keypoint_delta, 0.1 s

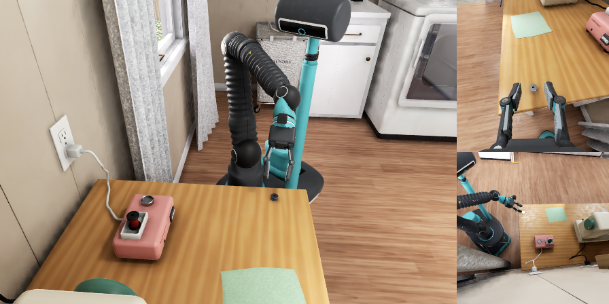R 136 527 689, -17 59 -79, -98 0 21, 44. Camera 1351, 1 55 83, 100 -1 0

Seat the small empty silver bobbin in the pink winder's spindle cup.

R502501501500500500500500499
